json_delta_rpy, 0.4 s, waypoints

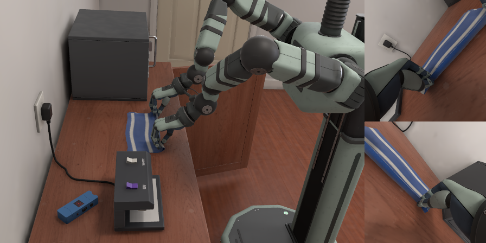R 561 -115 821, 21 -1 -98, 98 -4 21, 0, tips 12 33 106, 14 43 106, 4 42 106, -11 38 102. L 563 75 821, 20 -1 -98, -98 5 -20, 0, tips 13 -32 105, 19 -42 106, 3 -41 106, -10 -38 103. Camera 657 1103 1512, -13 -85 -51, -99 11 8

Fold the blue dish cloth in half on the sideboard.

{"right": {"position": {"x": 0.4, "y": -0.8, "z": -0.2}, "rotation": {"roll": -0.1, "pitch": 0.1, "yaw": 0.0}, "grip": 0.36, "thumb": {"thumb_x": 0.7, "thumb_y": -16.0, "thumb_z": -2.2}, "index": {"index_x": 3.7, "index_y": 18.4, "index_z": 0.1}, "middle": {"middle_x": -0.2, "middle_y": 17.3, "middle_z": 0.0}, "ring": {"ring_x": -0.8, "ring_y": 18.7, "ring_z": 0.7}}, "left": {"position": {"x": 0.6, "y": 0.5, "z": 0.1}, "rotation": {"roll": 0.1, "pitch": 0.0, "yaw": 0.0}, "grip": 0.37, "thumb": {"thumb_x": 0.1, "thumb_y": 14.6, "thumb_z": -0.4}, "index": {"index_x": -2.0, "index_y": -19.0, "index_z": 0.5}, "middle": {"middle_x": -0.1, "middle_y": -20.0, "middle_z": -0.4}, "ring": {"ring_x": -0.7, "ring_y": -18.6, "ring_z": 0.1}}}
